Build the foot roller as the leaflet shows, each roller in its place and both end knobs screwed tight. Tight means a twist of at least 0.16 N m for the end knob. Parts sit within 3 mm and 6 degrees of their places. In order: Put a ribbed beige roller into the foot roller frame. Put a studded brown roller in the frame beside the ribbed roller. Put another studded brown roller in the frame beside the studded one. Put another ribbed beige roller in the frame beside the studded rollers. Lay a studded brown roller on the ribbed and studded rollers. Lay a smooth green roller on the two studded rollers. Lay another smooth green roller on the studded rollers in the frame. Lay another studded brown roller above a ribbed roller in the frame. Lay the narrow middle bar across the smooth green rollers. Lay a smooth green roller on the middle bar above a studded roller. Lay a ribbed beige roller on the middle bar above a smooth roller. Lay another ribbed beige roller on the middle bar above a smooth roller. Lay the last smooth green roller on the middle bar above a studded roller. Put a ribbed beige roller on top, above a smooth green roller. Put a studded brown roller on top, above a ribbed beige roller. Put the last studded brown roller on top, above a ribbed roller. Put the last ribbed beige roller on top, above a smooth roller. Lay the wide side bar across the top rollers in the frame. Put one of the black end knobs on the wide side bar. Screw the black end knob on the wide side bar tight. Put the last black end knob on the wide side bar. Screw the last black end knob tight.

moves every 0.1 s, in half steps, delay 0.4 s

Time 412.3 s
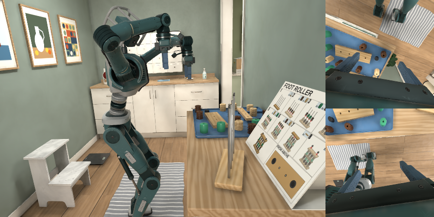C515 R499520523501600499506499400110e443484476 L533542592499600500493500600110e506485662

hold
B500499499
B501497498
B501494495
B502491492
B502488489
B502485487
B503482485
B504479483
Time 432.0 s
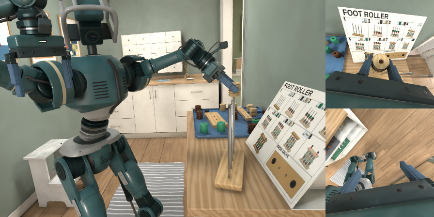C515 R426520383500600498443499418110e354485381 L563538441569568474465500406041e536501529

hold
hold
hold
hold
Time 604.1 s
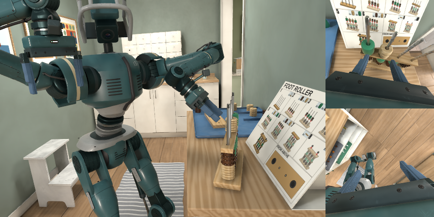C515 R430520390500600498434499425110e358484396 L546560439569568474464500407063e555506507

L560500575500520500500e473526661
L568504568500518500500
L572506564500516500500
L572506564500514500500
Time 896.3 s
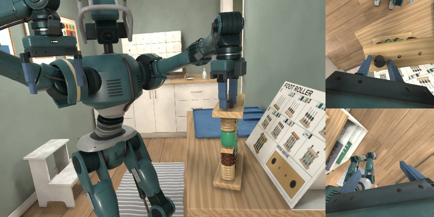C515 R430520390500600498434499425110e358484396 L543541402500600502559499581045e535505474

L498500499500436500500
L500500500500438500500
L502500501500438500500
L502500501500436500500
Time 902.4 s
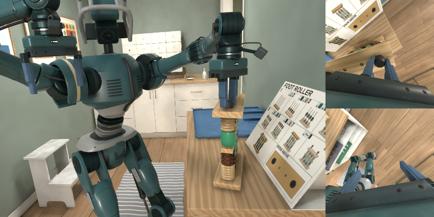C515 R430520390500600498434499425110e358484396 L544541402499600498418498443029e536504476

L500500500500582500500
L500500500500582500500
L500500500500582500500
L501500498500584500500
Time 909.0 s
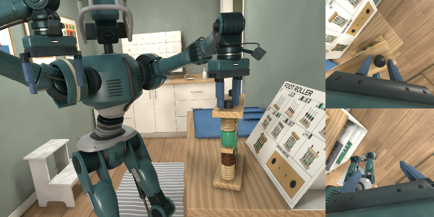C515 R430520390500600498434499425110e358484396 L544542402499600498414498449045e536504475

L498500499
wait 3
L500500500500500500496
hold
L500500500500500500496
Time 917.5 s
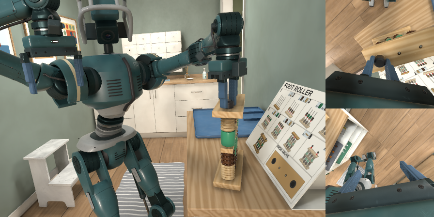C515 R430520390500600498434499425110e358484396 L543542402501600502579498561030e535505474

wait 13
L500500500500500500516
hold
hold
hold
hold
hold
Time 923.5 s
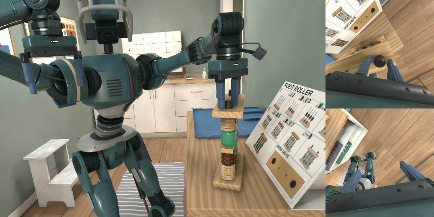C515 R430520390500600498434499425110e358484396 L544542402501600500420501440045e535504474

hold
hold
L500500500500500500496
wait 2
L500500500500500500496
hold
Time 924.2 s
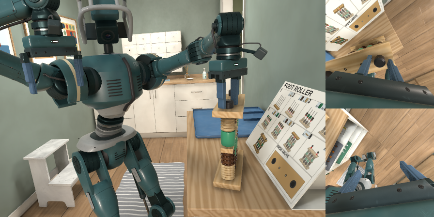C515 R430520390500600498434499425110e358484396 L544542402501600500420501440045e535504474

L500500500500500500496
hold
L500500500500500500496
hold
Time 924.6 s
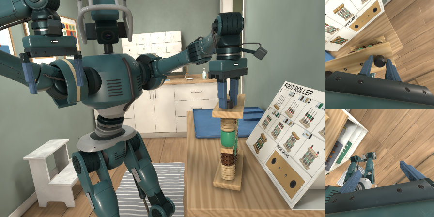C515 R430520390500600498434499425110e358484396 L544542402501600500420501439037e535504474

L500500500500500500496
hold
hold
hold
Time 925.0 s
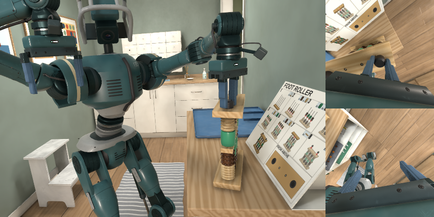C515 R430520390500600498434499425110e358484396 L544542402501600500420501439030e535504474

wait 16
L500500500500506500500
L500500500500520500500
L500500500500528500500
L500500500500532500500
L500500500500532500500
L500500500500532500500
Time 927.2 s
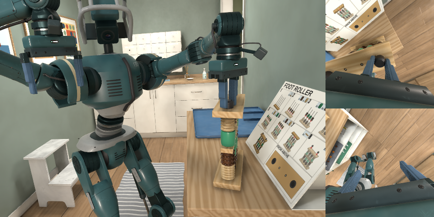C515 R430520390500600498434499425110e358484396 L544542402501600500419501442029e535504474

L500500500500532500500
L500500500500532500500
L500500500502532501500
L500500500502532501500
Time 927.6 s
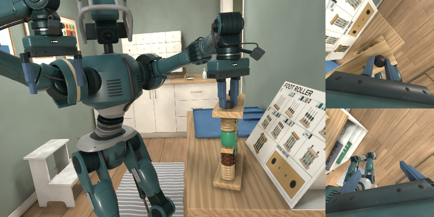C515 R430520390500600498434499425110e358484396 L544542402501600500407501462029e535504475

L500500500500532500500
L500500500500532500500
L500500500500532500500
L500500500500532500500
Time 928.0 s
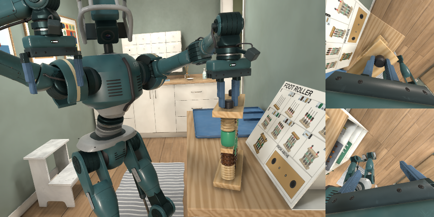C515 R430520390500600498434499425110e358484396 L544542402501600500402501482029e535504474

L500500500500532500500
L500500500502532501500
L500500500502532501500
L500500500500530500500
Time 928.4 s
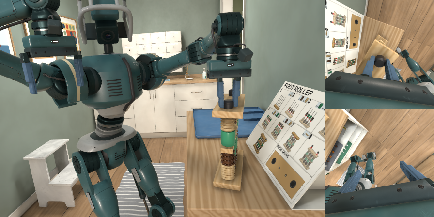C515 R430520390500600498434499425110e358484396 L544542401501600500400501508029e535504474

L500500500500524500500
L500500500500512500500
hold
hold
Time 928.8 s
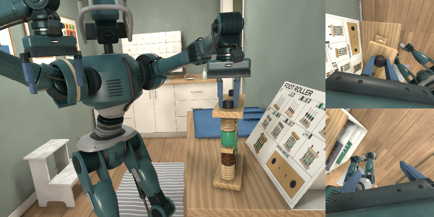C515 R430520390500600498434499425110e358484396 L544542401501600501405500531029e535504474

L500500500500516500500
L500500500502546501500
L500500500502570501500
L500500500502576501500
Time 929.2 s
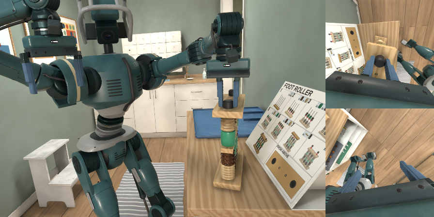C515 R430520390500600498434499425110e358484396 L544542401501600500408501538029e535504474

L500500500502578501500
L500500500502580501500
L500500500500568500500
L500500500500548500500
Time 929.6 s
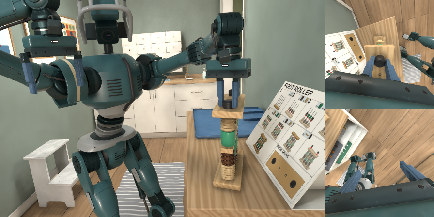C515 R430520390500600498434499425110e358484396 L543542401501600501422500563029e535505474

L500500500502532501500
L502502501502526501500
L502502501500528500500
L500502500500528500500
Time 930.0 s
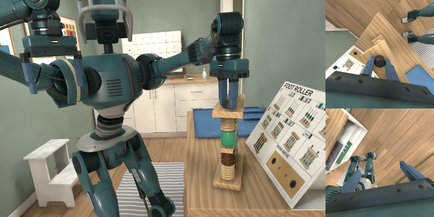C515 R430520390500600498434499425110e358484396 L543542401501600501468500595030e535505474

L500500500502526501500
L499500502502526501500
L499500502500528500500
L500500500500490500500
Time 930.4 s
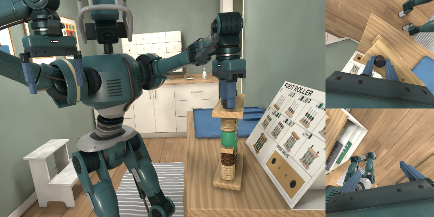C515 R430520390500600498434499425110e358484396 L543542402501600501487499599030e535505474

hold
hold
L500500500500498500496
hold
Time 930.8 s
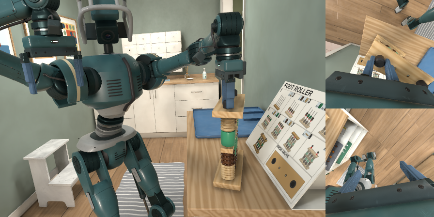C515 R430520390500600498434499425110e358484396 L543542402501600501504499600029e535505474

L500500500500500500516
hold
hold
hold
hold
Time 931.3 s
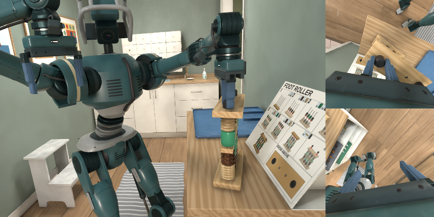C515 R430520390500600498434499425110e358484396 L543542402500600501495499600029e535505474

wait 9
L500500500500488500500
L500500500500468500500
L500500500500452500500
L500500500500448500500
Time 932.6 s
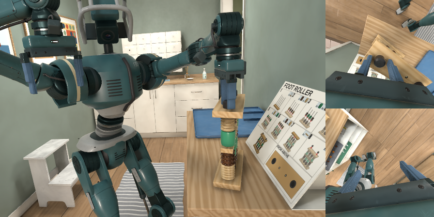C515 R430520390500600498434499425110e358484396 L543542402500600501495499600045e535505474

L500500500498446499500
L500500500498448499500
L502500501500448500500
L502500501500446500500
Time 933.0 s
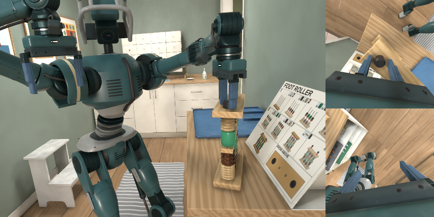C515 R430520390500600498434499425110e358484396 L543542401500600501470499596045e535505474

L500500500500446500500
L500500500498458499500
L500500500498480499500
hold
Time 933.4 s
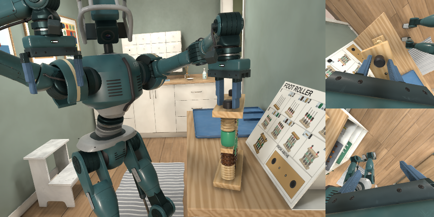C515 R430520390500600498434499425110e358484396 L543542402500600501440499580045e535505474

hold
hold
L501500498
hold
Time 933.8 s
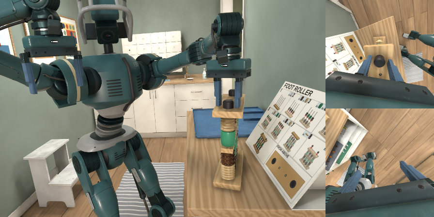C515 R430520390500600498434499425110e358484396 L543542402500600500420500560045e535505475

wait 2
L500500500500500500492
hold
L500500500500500500492
L500500500500500500492
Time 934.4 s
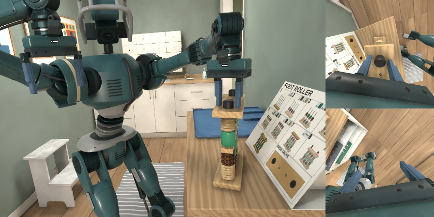C515 R430520390500600498434499425110e358484396 L544542401500600500420500560045e535505474

L500500500500500500492
hold
L500500500500500500492
hold
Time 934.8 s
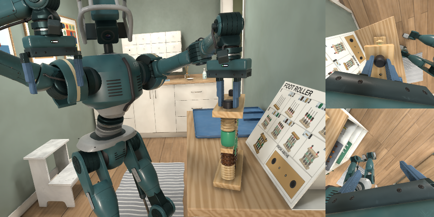C515 R430520390500600498434499425110e358484396 L544542401500600500420500560030e535505474

L500500500500500500492
hold
hold
hold
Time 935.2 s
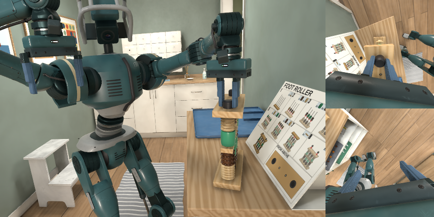C515 R430520390500600498434499425110e358484396 L544542401500600500420500560029e535505474

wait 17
L500500500500504500500
L500500500502514501500
L500500500502522501500
L500500500500498500500
hold
hold
hold
hold
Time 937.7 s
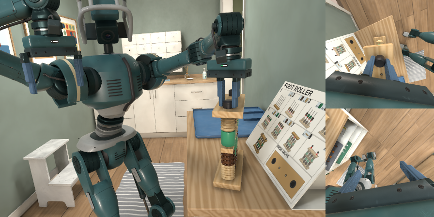C515 R430520390500600498434499425110e358484396 L543542401500600500425500567029e535505474

L500500500500498500517
hold
hold
hold
hold
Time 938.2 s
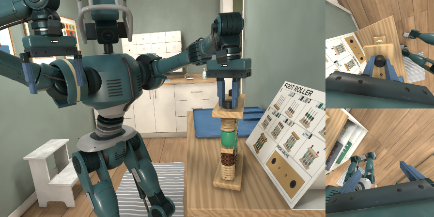C515 R430520390500600498434499425110e358484396 L544542401500600500422500563031e535505474

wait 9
L500494500
L499486502500500500507
L499476502
L497472503500500500515
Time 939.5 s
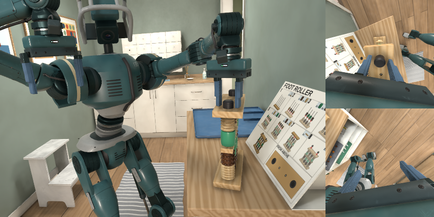C515 R430520390500600498434499425110e358484396 L544542401500600500422500562046e535505474

L493468505
L488466511500502500508
L479466522499504502500
L467466532499506502508e521478534
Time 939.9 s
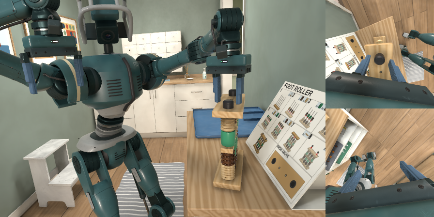C515 R430520390500600498434499425110e358484396 L543538402500600500422500562057e534503474

L457468545500510500500e525466548
L449472554500512500508e526458556
L445480555502512501500e523462554
L442488550502510501508e514464546
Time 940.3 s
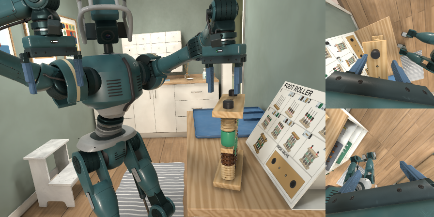C515 R430520390500600498434499425110e358485396 L539530406500600499423500564077e536499478

L439492550502510501500e512472542
L440494552502512501509e512482539
L447494547500512503500
L452494538500508503508
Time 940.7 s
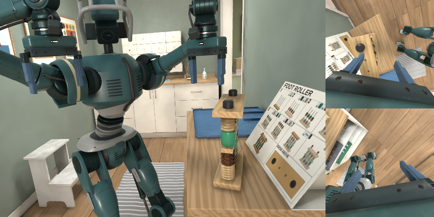C515 R430520390500600498434499425110e358484396 L528526417500600499429501571094e541490489

L461496527502506501500
L470496519500506500500
L485498511
L496500505
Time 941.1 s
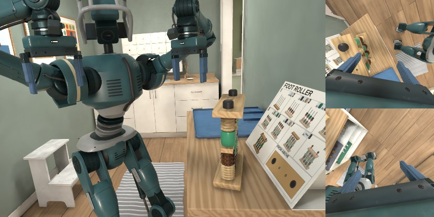C515 R430520390500600498434499425110e358484396 L517525426500600499434500575107e543488495

hold
hold
hold
hold
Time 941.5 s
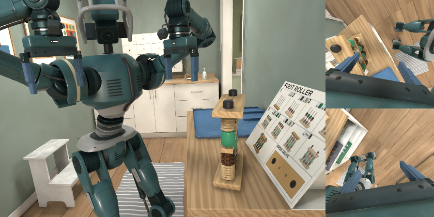C515 R430520390500600498434499425110e358484396 L512524429500600499436500577110e543487497

hold
hold
hold
hold
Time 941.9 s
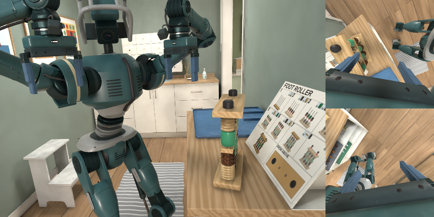C515 R430520390500600498434499425110e358484396 L512524429499600499436500577110e543487497

hold
hold
hold
hold
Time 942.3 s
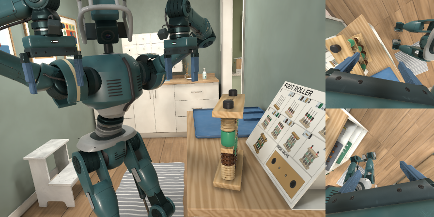C515 R430520390500600498434499425110e358484396 L512524429499600500436500577110e543487497

done
